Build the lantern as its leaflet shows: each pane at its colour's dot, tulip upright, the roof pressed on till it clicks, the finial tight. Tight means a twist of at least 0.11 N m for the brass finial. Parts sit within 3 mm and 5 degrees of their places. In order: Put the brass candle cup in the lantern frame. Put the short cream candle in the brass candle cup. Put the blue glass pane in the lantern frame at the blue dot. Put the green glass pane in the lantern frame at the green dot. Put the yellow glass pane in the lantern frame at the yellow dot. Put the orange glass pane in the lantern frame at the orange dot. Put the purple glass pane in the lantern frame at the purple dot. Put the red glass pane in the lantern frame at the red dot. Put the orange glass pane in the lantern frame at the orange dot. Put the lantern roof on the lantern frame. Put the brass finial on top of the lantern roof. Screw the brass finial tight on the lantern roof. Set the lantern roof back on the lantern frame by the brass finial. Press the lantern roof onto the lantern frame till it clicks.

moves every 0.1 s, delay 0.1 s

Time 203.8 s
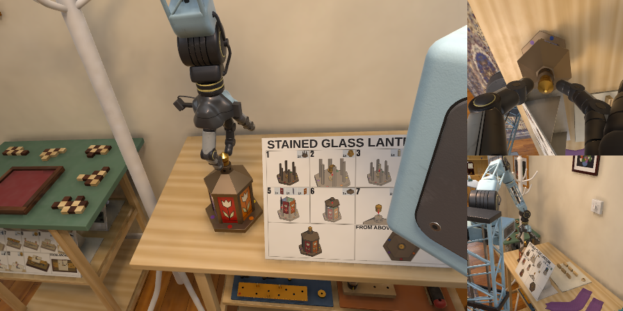C536 R483615410500600500531500595036t500470676i530622660m500528678r470623659e483442353

R499500499500445500500
R499500498500445500500e523500527
R499500498500445500500
R499500498500445500500
R499500498500445500500i500505496
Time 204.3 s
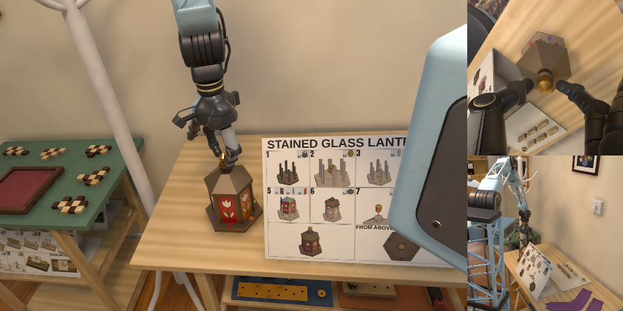C536 R483615410500600500438500579036t500470676i530622660m500528678r470623659e493438362

R499500498500445500500
R500500498500445500500i500503497
R500500497500445500500
R500501497500445500500i500499501
R500501498500445500500
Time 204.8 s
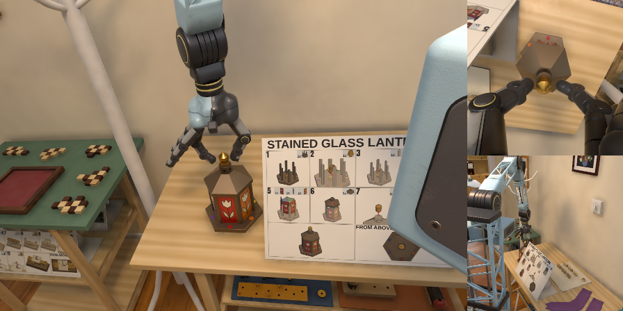C536 R483615410500600500400500491036t500470676i530625656m500528678r470623659e502437370

R500501498500445500500e526505523
R500500498500445500500
R500500497500445500500
R500500498501445500500t500501500m500498500r500502498
R500501498500446500500t500502499m500497499
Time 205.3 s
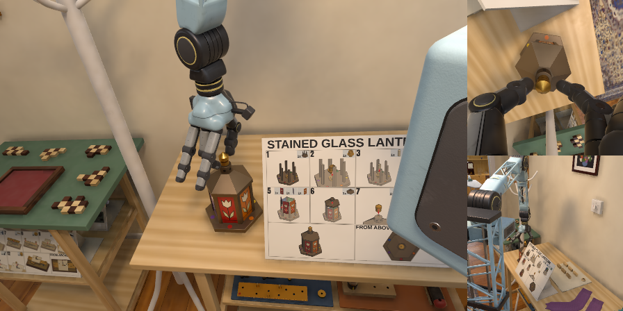C536 R483615410500600500453500412036t500470676i530624657m500528678r470623659e510436376

R500501498500448500500t500505499i500497502m500493498r500499500
R501501499500456500500t500502500i500500499m500498500r500502498
R500500498500466500500t500504501i500501499m500496501
R500500498500480500500t500499501m500497501
Rm500495500
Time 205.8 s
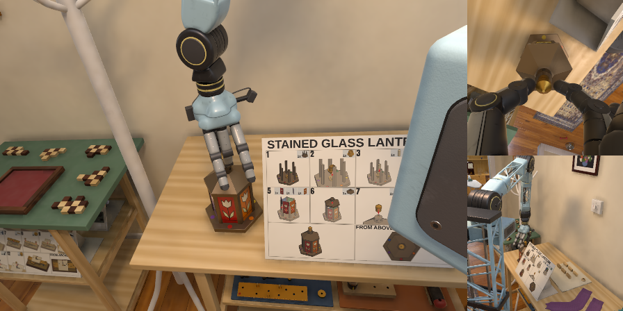C536 R483615410500600500534500406028t500472676i530623658m500524678r470620661e519438382

Rt500498500m500495500
Rm500495500
R499501498t500503499m500498499
Rt500506498i500497503m500494497r500502499
Rt500509497i500493506m500489495r500497502
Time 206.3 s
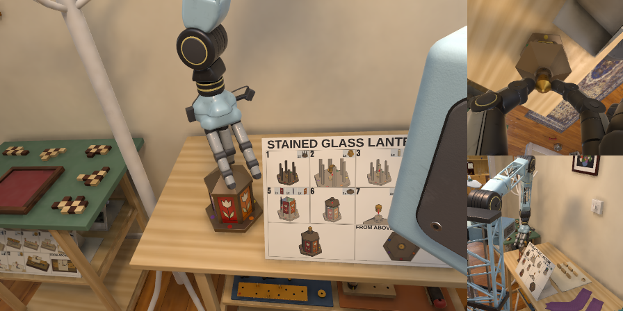C536 R483615410500600500540500408024t500472676i530625657m500519678r470622660e520438383

R499501498500509500500t500509497i500493506m500487495r500493506
R499500498500521500500i500492506r500492506e503504504
R499500498501535500500t500508498i500492506r500492506
R499501498501545500500i500492506r500492506
R499501498500552500500i500492505
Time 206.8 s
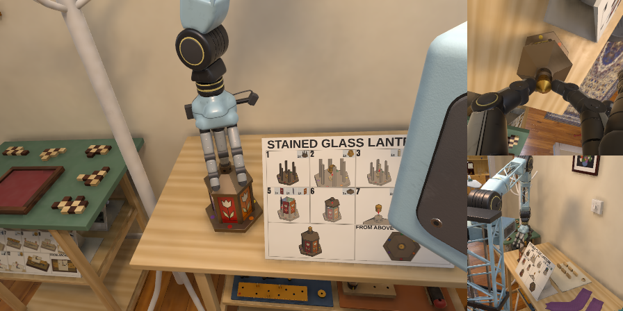C536 R483615410500600500506500400021t500474675i530614666m500518677r470609669e516437381

R499501498500554500500i500492505
R499501498500555500500i500492505r500500499
R499500498500555500500i500492505r500499500
R500500498500555500500
R500501498500555500500r500494503
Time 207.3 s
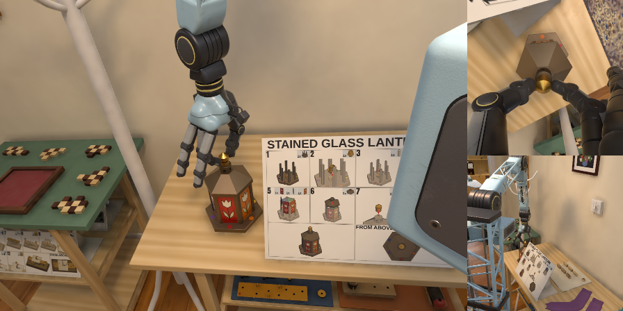C536 R483615410500600500421500439021t500474676i530602674m500518677r470607670e508436375

R500501498500555499500r500493504
R500500498500555499500r500493504e490507494
R500500497500555500500r500494503
R500501497500556500500
R501501497500556500500e489509494
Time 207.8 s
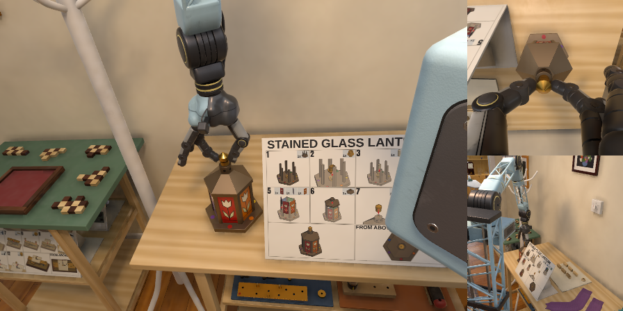C536 R483615411500600500405500532021t500475676i530600675m500519678r470599675e499437368

R501501497500555500500r500497501
R500501497500555500500
R500501497500555500500
R501501497500555500500e484513489
R501501497500555500500
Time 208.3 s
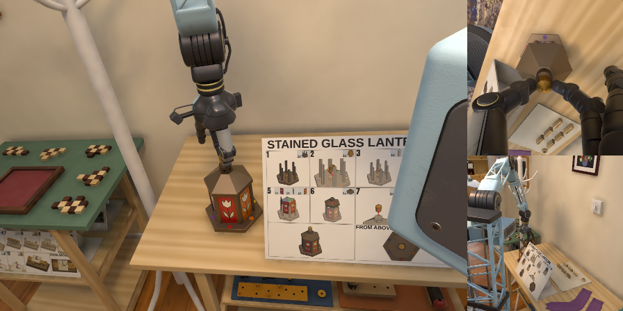C536 R483615411500600500475500597021t500475675i530600675m500519678r470595676e490439360

R500501496500554500500
R500501496500553500500
R500501496500552500500
R500500496500550500500t500506498m500488496e486518489
R500500496500544500500t500503499m500494498
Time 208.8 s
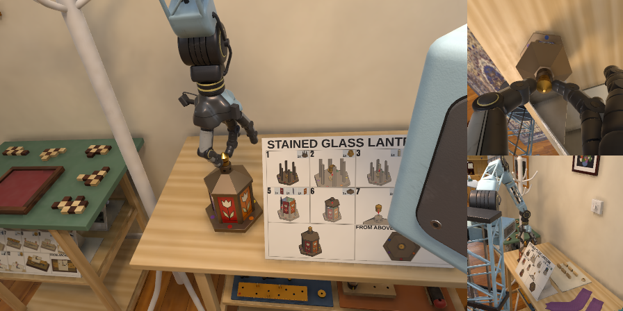C536 R484615410500600501565500576021t500475675i530600675m500519678r470595676e480444350

R499501496500536500500t500499500m500499500
R499501497500523500500m500501500
R500501497500510500500
Rt500499500
Rt500498500m500500499
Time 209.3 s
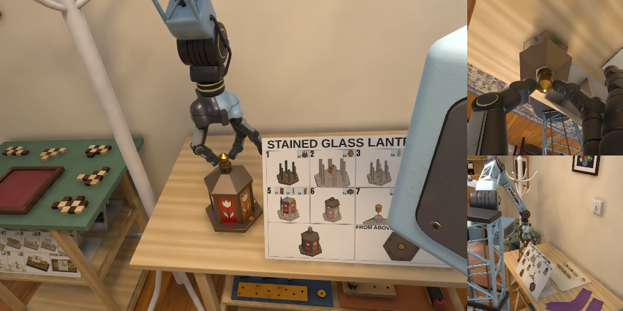C536 R483615410500600501592500540025t500474675i530600675m500522678r470595676e475447343

Rt500495500i500503498m500505499r500504498
Ri500514491m500507499r500516492
Rt500497500i500515490m500506500r500517491
R499500499500497500500i500516489r500516490
R499500499500487500500i500513490m500500501r500512491
R500500499500476500500i500510492r500511491
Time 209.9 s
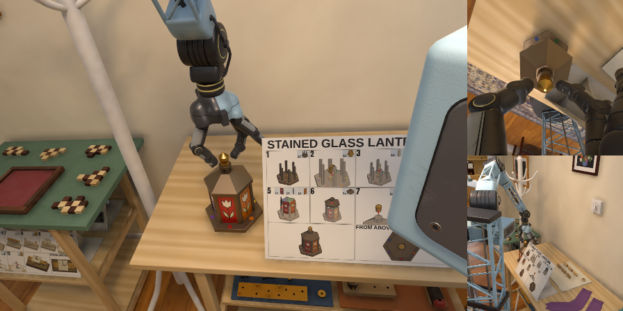C536 R483615410500600501591500541036t500470676i530614665m500528677r470612667e475447344

R500500499500464500500r500509493e514499522
R500500499500455500500r500506495
R499500499500450500500
R499500499500449500500i500501499
R500501498500448500500
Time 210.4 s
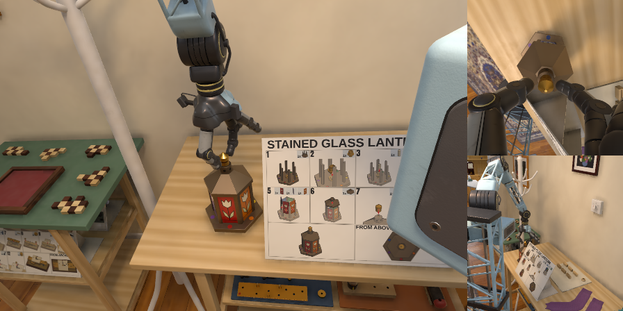C536 R483615410500600500547500588035t500470676i530624658m500528678r470624657e481443350

R499501498500447500500
R499500499500445500500e523498527
R499500499500445500500
R500500498500445500500
R500500498500445500500
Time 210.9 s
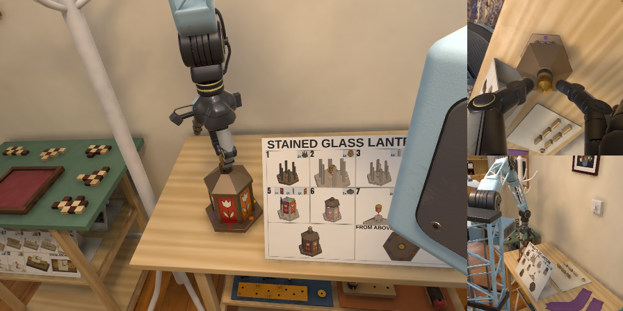C536 R483615410500600500455500589035t500470676i530624657m500528678r470624657e490439360

R500500498500445500500
R499500498500445500500
R499500498500445500500
R499501498500445500500
R499501498500445500500
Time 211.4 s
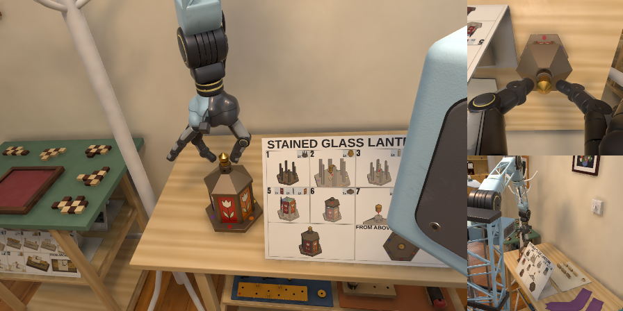C536 R483615410500600500401500511035t500470676i530624657m500528678r470624657e500437368

R500501498500445500500
R500501498501445500500e524505522
R501501497500445500500
R500501497500445500500
R500500498500446500500m500498500
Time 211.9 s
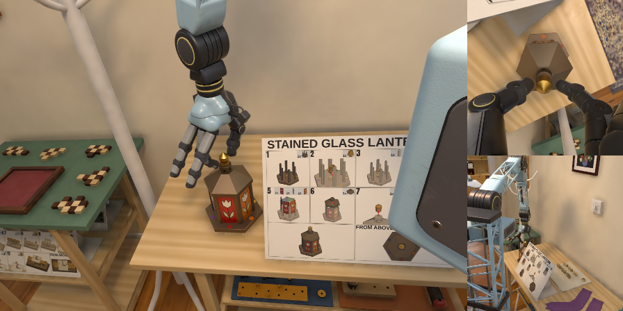C536 R483615410500600500437500423035t500470676i530624657m500528678r470624657e508437375

R500500498500447500500
R500500498500448500500t500503499i500498502m500494498r500498502
R500501498500456500500t500502500i500501500m500498500r500500499
R500501499500466500500t500504500m500495500e525508519
R500501498501480500500
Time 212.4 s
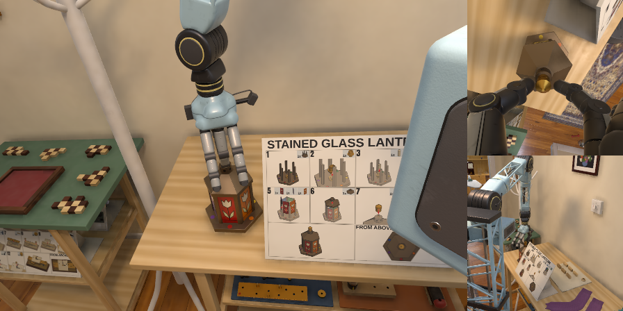C536 R483615410500600500523500403030t500471675i530624657m500524677r470624658e517438382

Rt500504500m500495500r500503497
R499500497500499500500t500504500m500495500
R500500498t500499500m500495500
Rt500502500m500497499
R500501498500505500500t500505499i500498502m500492497r500502498
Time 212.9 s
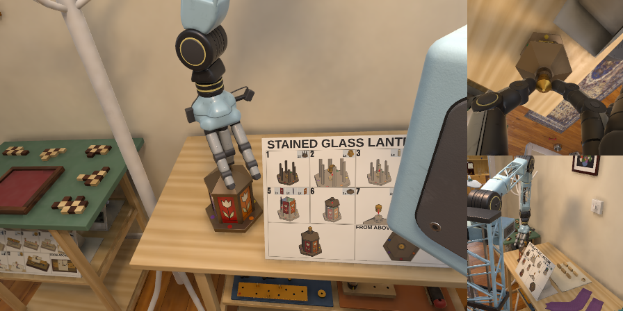C536 R483615410500600500541500409023t500474676i530624658m500520679r470620661e518438382

R499501498500515500500t500509497i500493506m500488495r500497502
R500501498500527500500i500490508m500488495r500494505
R500501498500540500500t500509497i500491507m500487495r500494505
R500500498501549500500i500492506r500496503
R500500498500554500500i500492505r500496503
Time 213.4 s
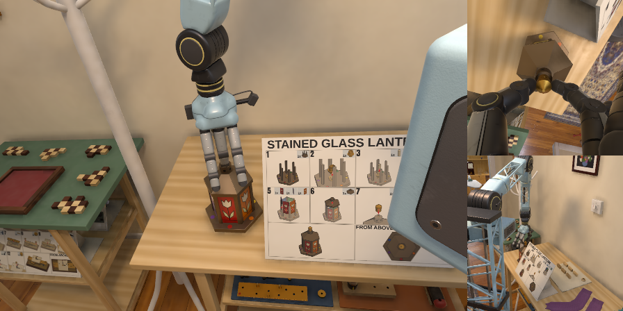C536 R483615410500600500507500400021t500475675i530615665m500519678r470613667e515437380

R500501498500555500500i500492505
R500500498500556500500i500493504
R500500498500556499500i500493504r500498501
R500500498500556499500i500493504e491506496
R500500498500555500500
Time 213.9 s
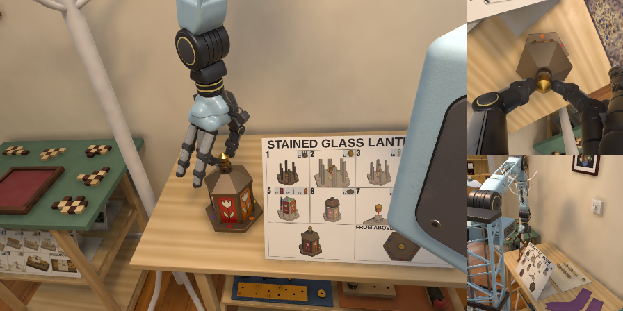C536 R483615410500600500421500439021t500475675i530604672m500519678r470608670e507437374

R500501498500555500500i500496502r500497502
R500501497500556500500
R500500497500556500500e489507493
R500500497500556500500i500498501r500499500
R500501497500555500500
